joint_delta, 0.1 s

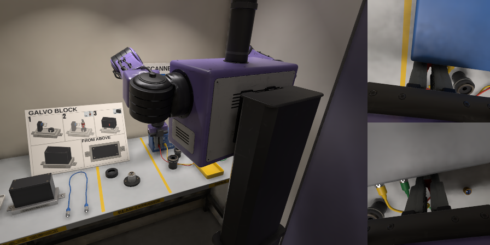R joints 105 28 34 105 63 52 74, 469 -204 60, 16 -12 -98, -15 -98 10, 12. L joints 101 -6 33 76 115 43 40, 505 7 57, 5 -5 -100, -15 -99 4, 13. Torso joints 839. Base. Camera -373 448 627, 76 -51 -41, -54 -84 5

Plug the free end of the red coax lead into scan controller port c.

R494496504479507496487488 L492500502478500507486487 B500500500
